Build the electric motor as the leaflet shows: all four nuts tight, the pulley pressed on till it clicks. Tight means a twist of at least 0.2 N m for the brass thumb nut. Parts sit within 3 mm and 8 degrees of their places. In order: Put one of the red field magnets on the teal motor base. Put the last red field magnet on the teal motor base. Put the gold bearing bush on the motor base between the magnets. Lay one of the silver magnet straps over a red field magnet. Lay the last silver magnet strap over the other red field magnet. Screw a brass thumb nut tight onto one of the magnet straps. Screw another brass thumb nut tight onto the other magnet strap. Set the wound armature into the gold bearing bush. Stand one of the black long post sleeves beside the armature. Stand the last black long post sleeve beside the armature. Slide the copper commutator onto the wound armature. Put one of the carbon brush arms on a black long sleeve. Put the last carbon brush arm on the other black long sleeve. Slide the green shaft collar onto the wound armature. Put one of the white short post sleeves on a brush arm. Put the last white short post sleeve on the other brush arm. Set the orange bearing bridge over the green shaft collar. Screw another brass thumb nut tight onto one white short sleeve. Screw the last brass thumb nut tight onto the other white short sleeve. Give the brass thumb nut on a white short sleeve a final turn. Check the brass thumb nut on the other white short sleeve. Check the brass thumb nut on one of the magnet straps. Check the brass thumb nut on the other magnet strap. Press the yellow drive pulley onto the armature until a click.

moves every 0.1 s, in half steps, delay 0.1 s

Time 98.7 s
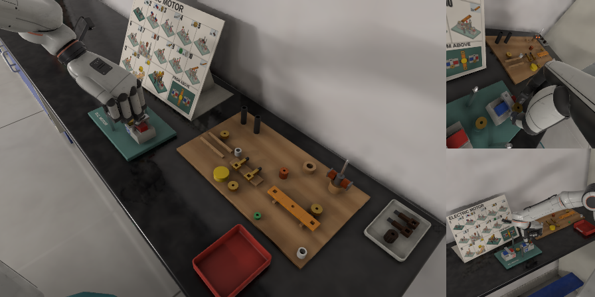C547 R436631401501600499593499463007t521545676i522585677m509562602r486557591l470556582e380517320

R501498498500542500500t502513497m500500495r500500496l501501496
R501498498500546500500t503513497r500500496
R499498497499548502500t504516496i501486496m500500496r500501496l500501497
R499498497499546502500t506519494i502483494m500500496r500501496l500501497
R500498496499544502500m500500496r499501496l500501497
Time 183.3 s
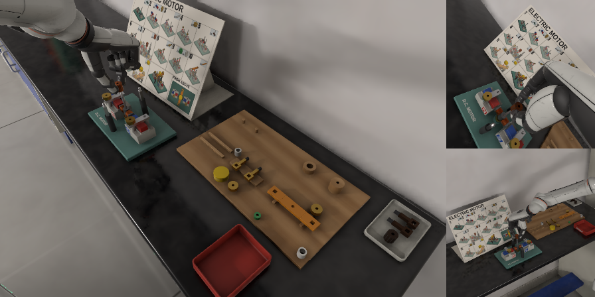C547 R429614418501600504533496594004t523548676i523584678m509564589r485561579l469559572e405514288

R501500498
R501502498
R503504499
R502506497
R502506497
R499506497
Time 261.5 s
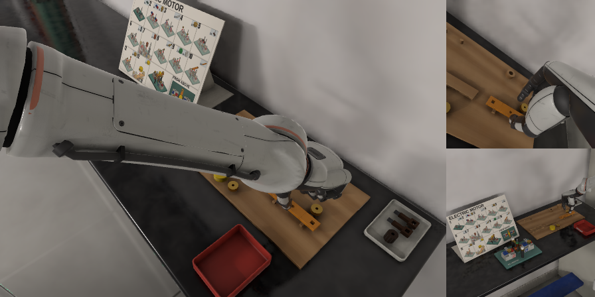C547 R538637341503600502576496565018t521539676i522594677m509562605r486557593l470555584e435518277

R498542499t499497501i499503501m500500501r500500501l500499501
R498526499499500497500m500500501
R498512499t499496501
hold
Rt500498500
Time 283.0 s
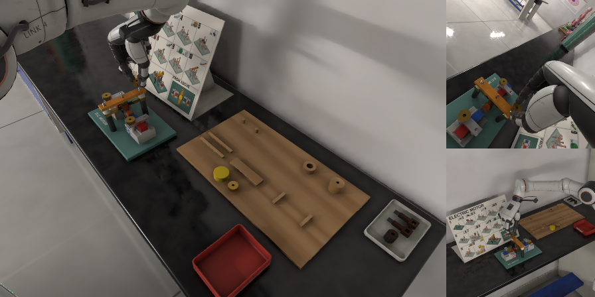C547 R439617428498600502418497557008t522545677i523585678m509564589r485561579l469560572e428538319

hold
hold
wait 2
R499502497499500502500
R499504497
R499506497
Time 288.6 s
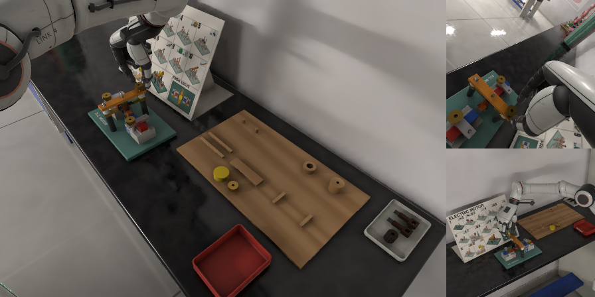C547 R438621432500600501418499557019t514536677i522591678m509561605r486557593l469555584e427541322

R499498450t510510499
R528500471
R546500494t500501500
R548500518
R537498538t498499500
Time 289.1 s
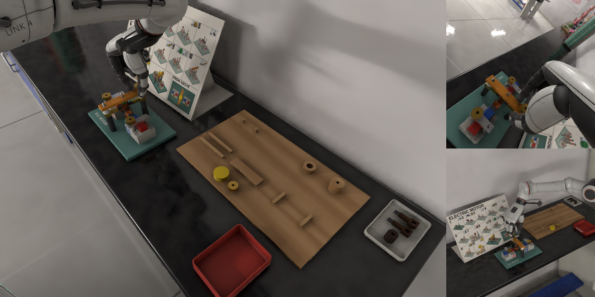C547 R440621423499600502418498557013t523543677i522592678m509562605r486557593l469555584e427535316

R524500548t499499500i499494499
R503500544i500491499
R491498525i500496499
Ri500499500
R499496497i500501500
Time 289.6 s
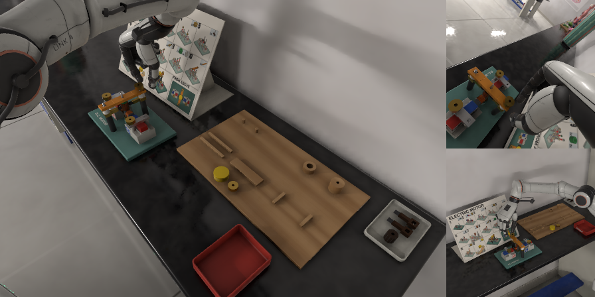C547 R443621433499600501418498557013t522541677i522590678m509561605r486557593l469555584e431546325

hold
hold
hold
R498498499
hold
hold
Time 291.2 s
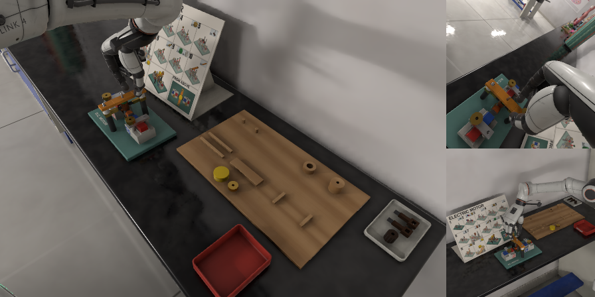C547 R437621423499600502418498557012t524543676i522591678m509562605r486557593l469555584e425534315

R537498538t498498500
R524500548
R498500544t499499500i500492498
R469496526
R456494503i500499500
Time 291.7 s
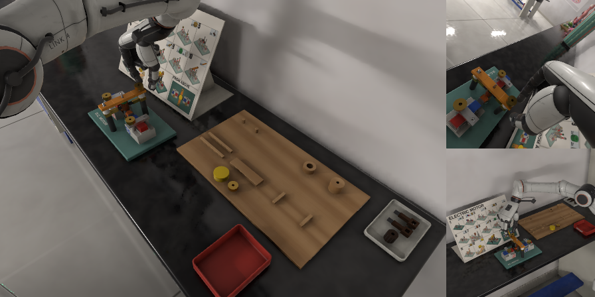C547 R443621432498600501418498557014t522542676i522592678m509561605r486557593l469555584e430545324

R454496475i500501500
R462496455
R479498444t508506500
R499500450t511511499
R527500472
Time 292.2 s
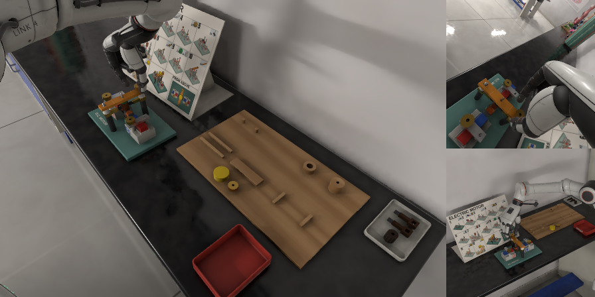C547 R435621426499600502418499557019t519537677i522591678m509562605r486557593l469555584e425535317

R546498494t500501500
R549500519t498499500
R537498538t498498500
R521498549i499494499
R498498544i499492499
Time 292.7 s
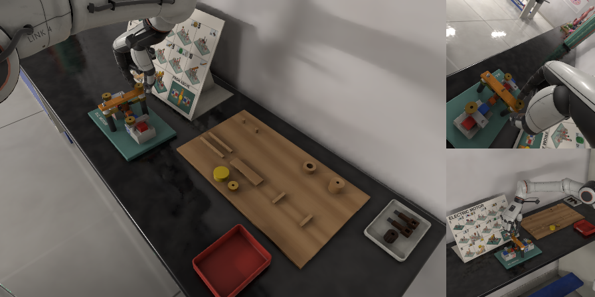C547 R443621427498600501417498556017t522542676i522598679m509562605r486557593l469555584e429540320

R471498524
R456496503i500499500
R453496477i500501500
R461496456
R478498446t507506500
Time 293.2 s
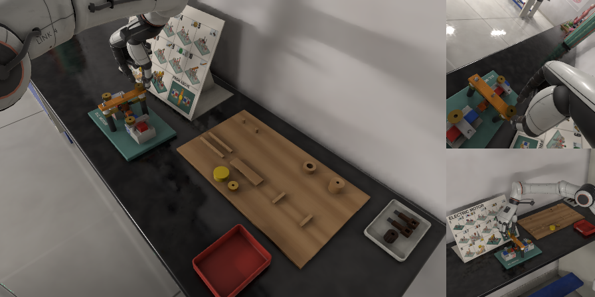C547 R438621432500600501418499557019t515536677i522591678m509561605r486557593l469555584e427541322

R498498447t510511499
R528498471t504508499
R548500492t500501500
R546500520t498499500
R535498539i500499500
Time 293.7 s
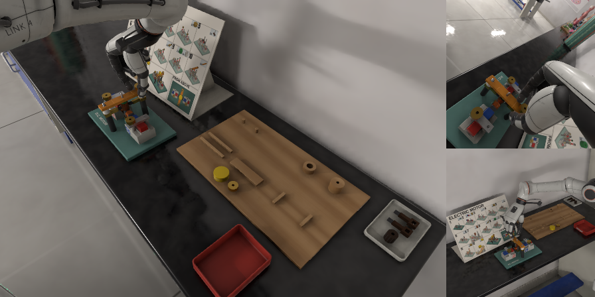C547 R440621423499600502418498557013t523543676i522592678m509562605r486557593l469555584e427535316

R522500547t499499500
R499500542i500492498
R469496526i500496499
R455496504i500499500
R454496475
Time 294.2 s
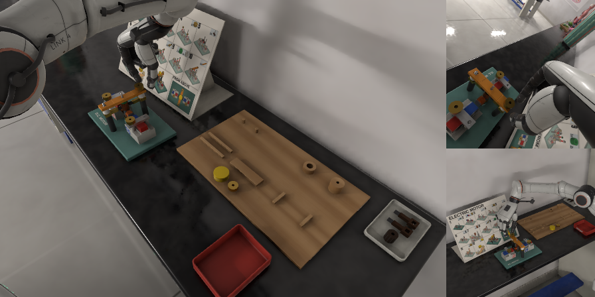C547 R442621433498600501418498557014t521541677i522591678m509561605r486557593l469555584e430545325

R464496456i500501500
R478498446t508506500
R499498450t510511499
R528498471
R548500492t500501499
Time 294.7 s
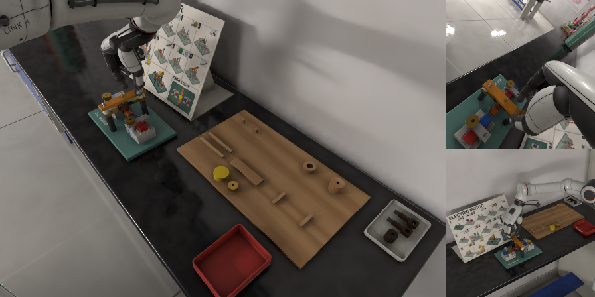C547 R435621424499600502418498557014t522541677i522591678m509562605r486557593l469555584e425534316

R548500518t498499500
R536498540t498498500i499500500
R521498549i499495499
R501500543i499492499
R491498525
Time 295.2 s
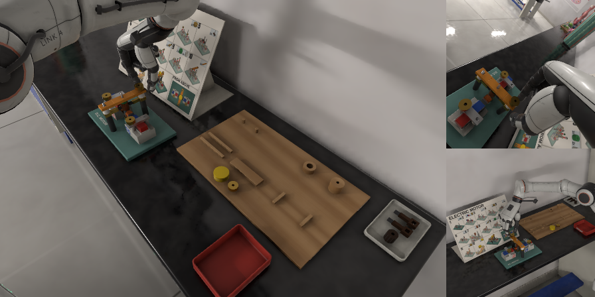C547 R444621430498600501418498557015t522541676i521594678m509561605r486557593l469555584e430543323

Ri500499500
hold
hold
R479496499
R458496495
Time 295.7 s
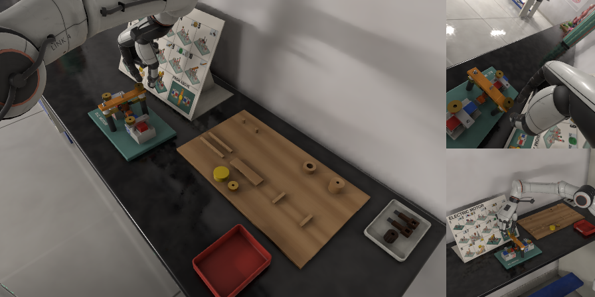C547 R443621433499600501418498557014t522541676i522591678m509561605r486557593l469555584e430546325

R454496475
R464496456
R479498447t509506500
R497500448t511511499
R527500469t505509499
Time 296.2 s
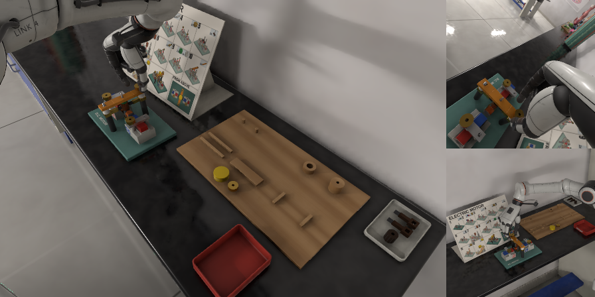C547 R435621426499600502418498557019t519536677i522591678m509562605r486557593l469555584e425535318

R548498492t500501500
R548498521t498499500
R537500538t498498500
R522500547
R500498545t499499500i500492498
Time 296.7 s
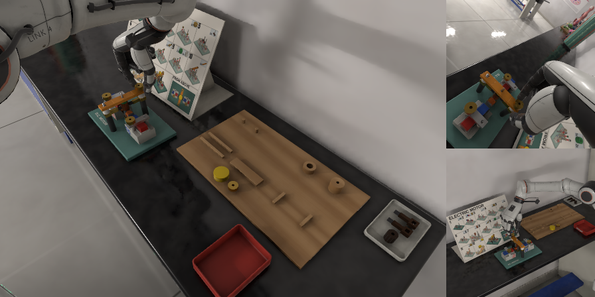C547 R443621427498600501417498556016t522542676i521598679m509562605r486557593l469555584e429540320

R471496524i500497499
R454496502i500499500
R454496475i500501500
R464496456
R479498447t509506500
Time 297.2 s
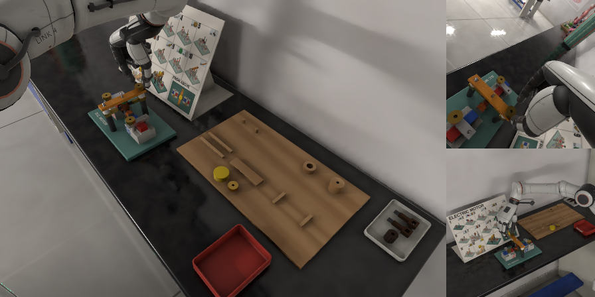C547 R438621432500600501418499557019t514536677i522591678m509561605r486557593l469555584e427541322

R498500451t510510499
R528500471t505508499
R548498492t500501500
R548498518t498499500
R536500540
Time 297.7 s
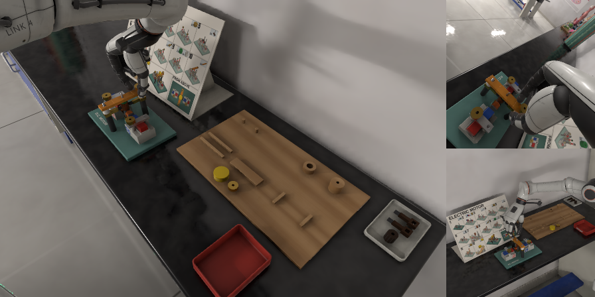C547 R440621423499600502418498557012t523543676i522592678m509562605r486557593l469555584e427535316

R523500550
R498500544i500492499
R469496526
R454496502i500499500
R452496474
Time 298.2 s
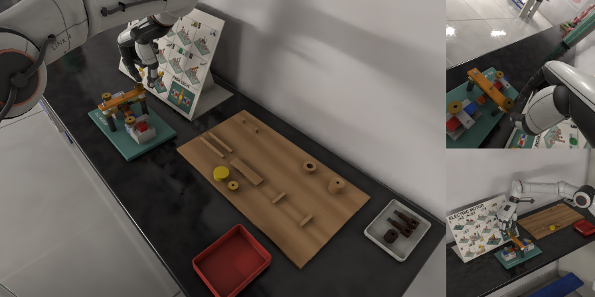C547 R442621434499600501418498557013t521542676i522591678m509561605r486557593l469555584e430545325

R464496456
R479498447t508505500
R498498451t510510499
R527498469t505508499
R548500492t501501500
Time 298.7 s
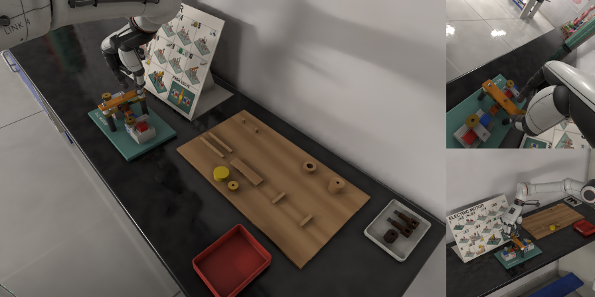C547 R435621424499600502418498557014t521541677i522591678m509562605r486557593l469555584e425534316

R549500519t499499500
R536500540i499500500
R523500550i499495499
R499498542i499492499
R469496526i500497500
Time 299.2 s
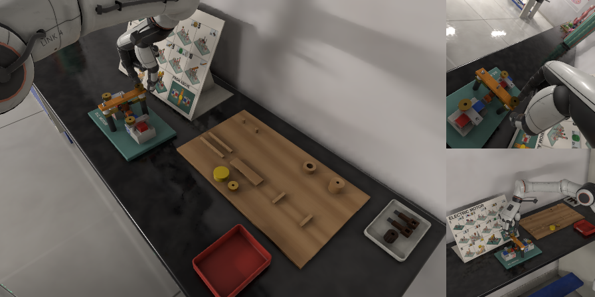C547 R444621430498600501418498557015t522542676i521594678m509561605r486557593l469555584e430543323

R453496503i500499500
R454496475
R464496456i500501500
R478498446
R497498448t510510500
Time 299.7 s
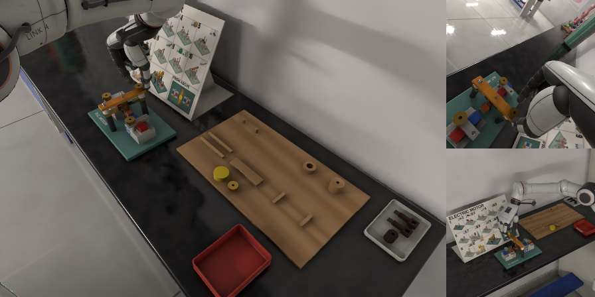C547 R436621429500600502418499557022t514533677i522591678m509561605r486557593l469555584e426538320

R528498471
R548500492t500501500
R546500520
R536498540
R523498550t499499500i499495499
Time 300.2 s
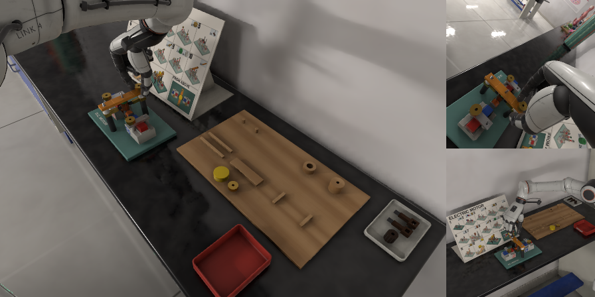C547 R441621424498600502418497557015t522542677i522596679m509562605r486557593l469555584e428537318

R504500545i499492498
R491498525i500497499
Ri500499500
Ri500501500
hold
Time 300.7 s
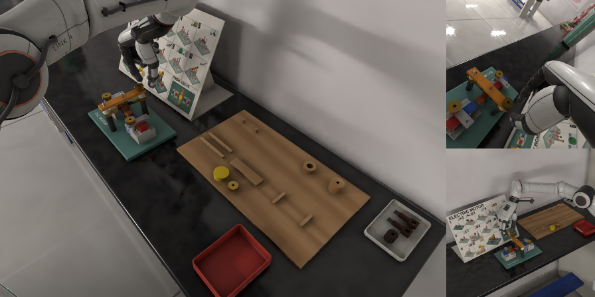C547 R443621434499600501418498557014t522541677i522591678m509561605r486557593l469555584e430546325

R497498498
R478498498
R459498493
R456498477
R466496457
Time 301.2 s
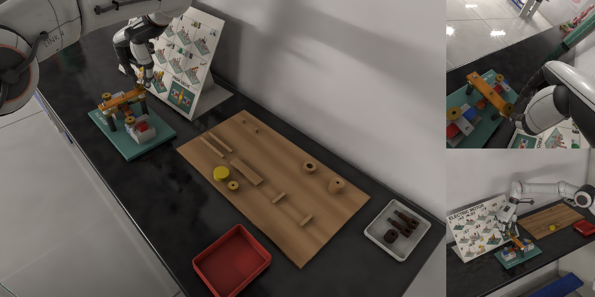C547 R439621433499600501418498557016t520539677i522592678m509562605r486557593l469555584e428543324

R479498444t508505500
R498500444t514509500
R525498468t509509499
R548498492t501502499
R551500521t498499500
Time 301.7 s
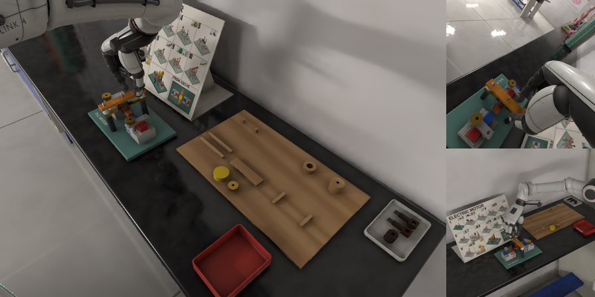C547 R437621423499600502418498557013t524542677i522592678m509562605r486557593l469555584e425533315

R536500540500500500500
R524500548i499494499
R499498542i500492499
R469496526i500497500
R453496503
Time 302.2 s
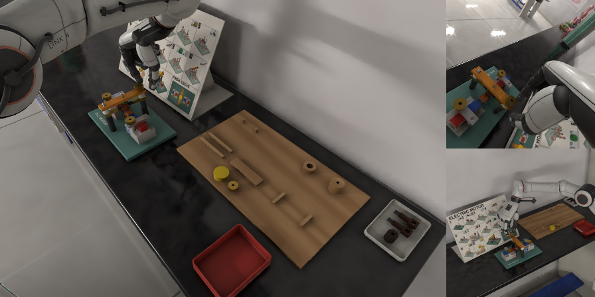C547 R444621432499600501418498557014t522541677i521592678m509561605r486557593l469555584e430545324

R454496475i500501500
R464496456
R478498446
R496498447t512509499
R509498475t508509498
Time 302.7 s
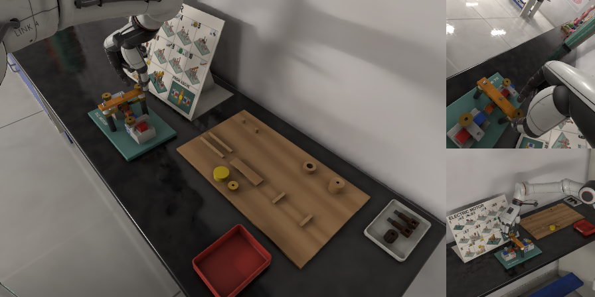C547 R435621426500600502418498557020t518536677i522591678m509562605r486557593l469555584e425535318

R515500502t501502499
R518500521t498499500
R522498526
R515498517
hold
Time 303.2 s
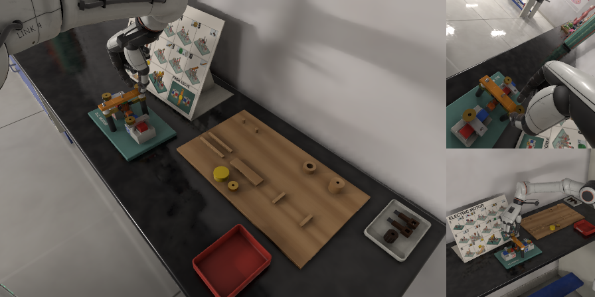C547 R439621427499600502418498557013t522542676i522591678m509562605r486557593l469555584e427538319

hold
hold
Rt500502500i500498500
R499500497500502500500t500504500i500496500
R499500497500500500500
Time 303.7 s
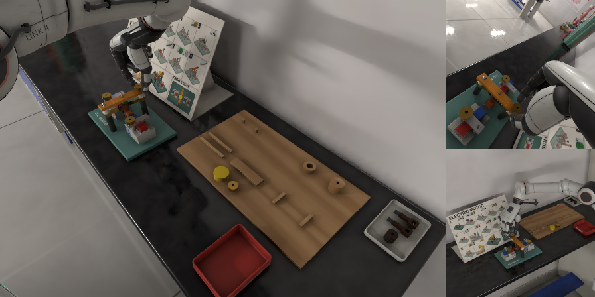C547 R439621428499600502418498557014t522542676i522591678m509562605r486557593l469555584e428539320

Rt499499500i500496500
Ri500496500
R499500497500504500500t499500500i499500500
R501500498500516500500t501512497i501491497m500500498r500500499l501500499
R502498497500528500500t502523494i503480493m500500495r500500496l501501496
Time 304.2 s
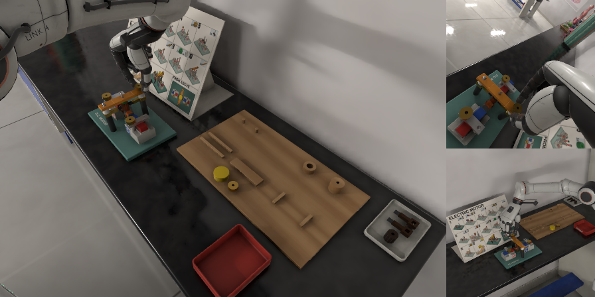C547 R439621428499600502418498558012t521541677i522587678m509562605r486557593l469555584e427538320

R500496496502538501500t503530490i505472489
R499496497503542499500m500500495r500500496l501501496
R499496497501544498500t504528490m500500496r500500496l501501497
R499496497501544498500t506528491m500500496r500501496l501501497
R501496498503542499500t508528491m500500496r500501496l500501497
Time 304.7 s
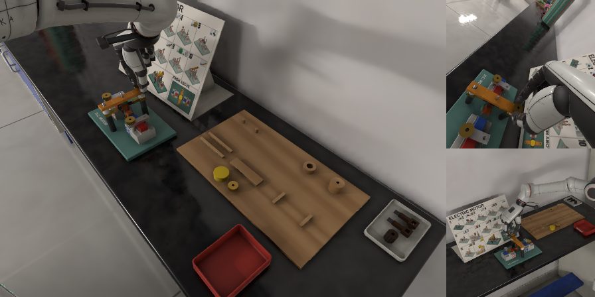C547 R439622428499600501443498582006t517546676i523584677m509562599r486557588l470557579e423530312

R501494498503538499500t510528491m500500496r500501496l500501497
R501494498501536498500m500500496r500501496l500501497
R501496498501534498500m500500496r500501496l500501497
R501496498502532497500t511529490i504475490m500501496l500501497
R499496497502530497500r499502498l500501498
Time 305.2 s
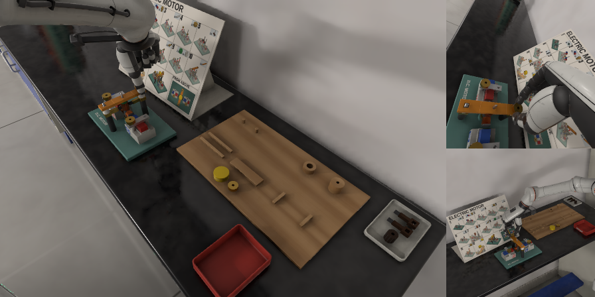C547 R440622428499600502476498597006t516546676i523584677m509562593r486559582l469558574e418524305

R500496496501528498500
R500496496500526500500
R499496497501522498500t512528490m500501499r500502499
R499496497499522497500
R499496497498516499500t513529490r500501499
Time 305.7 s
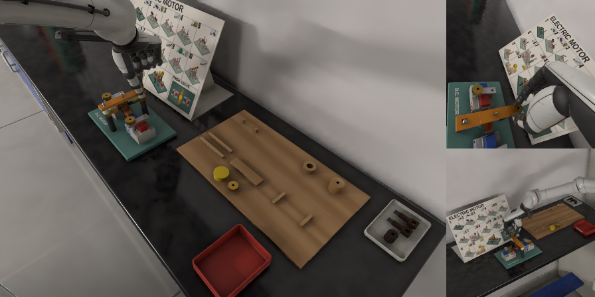C547 R440622428500600503500497600007t516546676i524584677m510563590r486560580l469559572e414521301

R501496498500510500500
R501496498501508498500t514529490
R499496497501508498500
R499496497500508500500
R501496498500506500500
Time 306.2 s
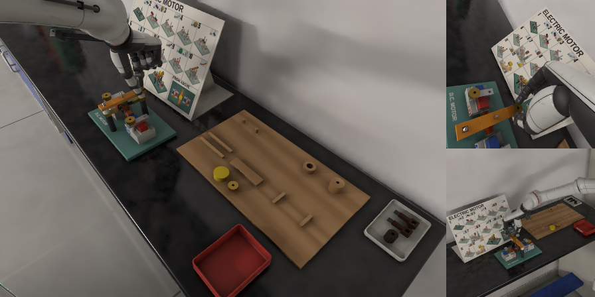C547 R440622428501600503511497599007t517546676i524584677m510564589r486561579l469559572e412520300

Rt515529490i503476491
hold
R499496497500502500500
hold
hold
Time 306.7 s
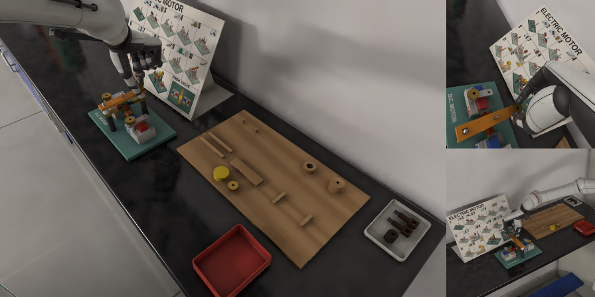C547 R440621428501600502513497599008t520545676i523584677m510564589r486561579l469559572e412520300

Rt509523493i502482493
Rt503508498i501494498
Rt500499500i500501500
R502496497500504500500t500499500i500501500
Rt501498500i500502500
R500494496500500500500t501498500i500502500
R500476496t501495500i500506500m500499502r500499502l500499502
